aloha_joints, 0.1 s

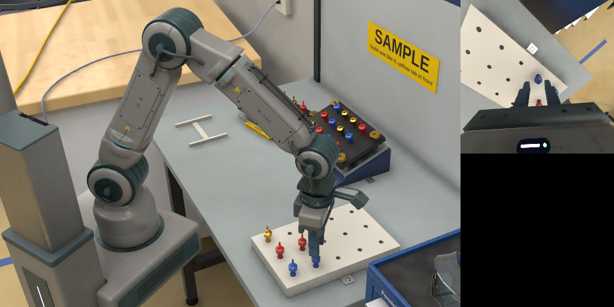R joints 67 22 -9 111 5 48 -4, 185 -441 891, 0 1 -100, -96 -27 0, 29. Torso joints 435. Base. Camera -667 -939 1782, 64 53 -55, 60 -80 -7
[1.161, 0.387, -0.163, 1.932, 0.083, 0.835, -0.070, 0.27, 0.435, 0.000, 0.000, 0.000]

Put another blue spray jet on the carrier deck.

[1.166, 0.405, -0.162, 1.939, 0.088, 0.811, -0.078, 0.27, 0.435, 0.000, 0.000, 0.000]
